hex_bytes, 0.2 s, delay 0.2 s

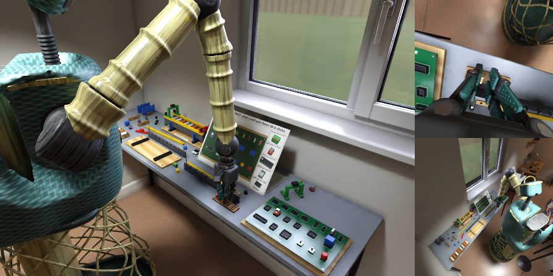R 65 724 871, 0 100 0, -69 0 72, 17. Base. Camera 1515, 0 47 88, 100 1 0

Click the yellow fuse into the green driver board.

800800800800800800D91800800800
